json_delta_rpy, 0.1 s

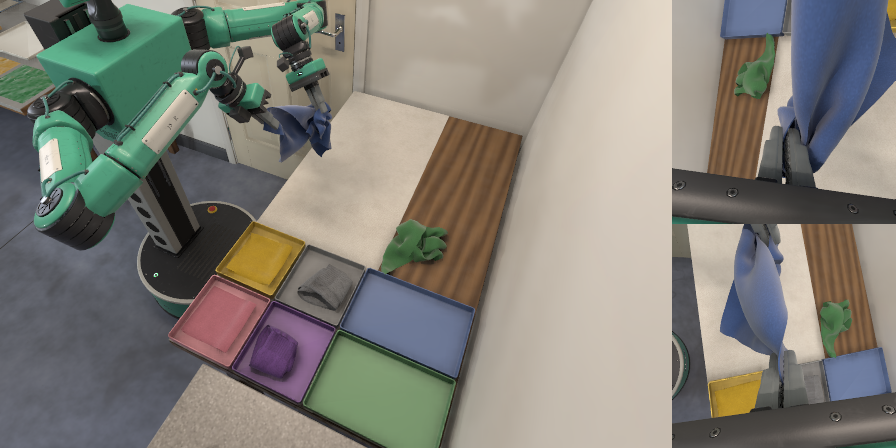R 547 -44 407, 38 42 -82, 91 0 42, 2. L 583 144 337, 56 -26 -79, -82 0 -58, 4. Base. Camera 1017 -684 1013, -26 56 -79, 91 43 0

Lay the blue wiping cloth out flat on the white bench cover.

{"right": {"position": {"x": 0.6, "y": 0.0, "z": -0.3}, "grip": 0.00}, "left": {"position": {"x": 0.6, "y": 0.0, "z": -0.3}, "grip": 0.05}}
